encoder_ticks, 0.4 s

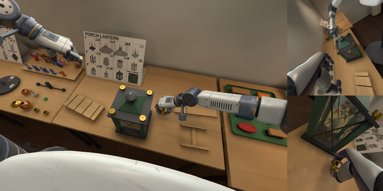R joints 71 29 -108 91 89 -28 -28, 473 -11 801, 0 1 -100, 12 99 1, 18, tips 15 31 124, 24 63 125, 6 64 124, -10 41 57, -21 41 52. L joints 79 87 -71 103 123 -80 -61, 426 394 1103, 0 0 -100, -25 97 0, 37, tips 15 -11 113, 15 -82 113, 6 -43 74, -10 -40 66, -22 -39 60. Torso joints 751. Base. Head 14 55. Camera 120 17 1452, 56 14 -82, 24 -97 0
2851,2383,814,3084,3058,1728,1735,18,15,31,124,24,63,125,6,64,124,-10,41,57,-21,41,52,2946,3044,1245,3219,3453,1141,1356,37,15,-11,113,15,-82,113,6,-43,74,-10,-40,66,-22,-39,60,751,0,0,2048,2204,2674

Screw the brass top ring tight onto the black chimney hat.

2857,2385,817,3091,3058,1722,1740,2,17,47,119,22,55,123,5,57,122,-11,42,56,-21,41,51,2946,3044,1246,3220,3453,1141,1356,37,16,-11,112,15,-82,113,6,-43,73,-10,-40,66,-21,-39,59,751,0,0,2048,2205,2674
